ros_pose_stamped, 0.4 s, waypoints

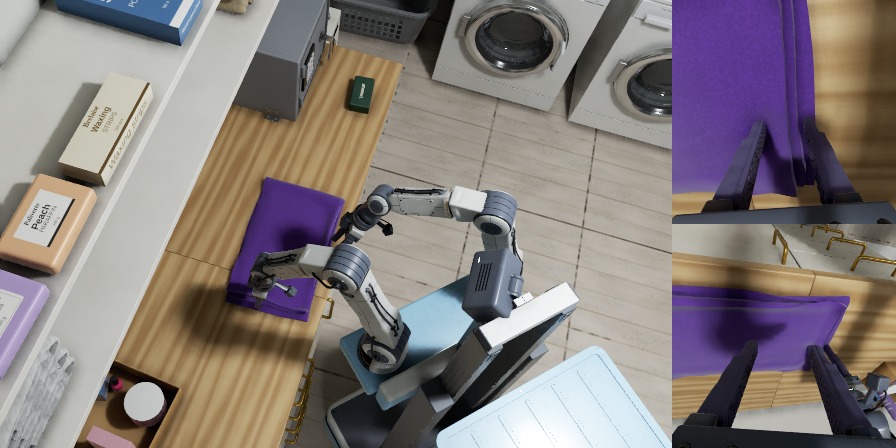R 583 174 1005, 10 45 -89, -76 61 22, 56. L 589 399 867, 10 2 -100, -71 70 -5, 40. Camera -146 737 2822, 38 -29 -88, -48 -87 8
right_pose: {position: {x: 0.5833, y: 0.1745, z: 1.0054}, orientation: {x: -0.399, y: 0.886, z: 0.191, w: 0.143}}
right_gripper: {position: 0.0559}
left_pose: {position: {x: 0.5893, y: 0.3992, z: 0.8670}, orientation: {x: -0.386, y: 0.921, z: -0.007, w: 0.049}}
left_gripper: {position: 0.0399}

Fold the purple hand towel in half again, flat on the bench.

right_pose: {position: {x: 0.5844, y: 0.1732, z: 1.0052}, orientation: {x: -0.398, y: 0.886, z: 0.189, w: 0.143}}
left_pose: {position: {x: 0.5974, y: 0.3907, z: 0.8669}, orientation: {x: -0.385, y: 0.922, z: -0.007, w: 0.049}}
left_gripper: {position: 0.0199}
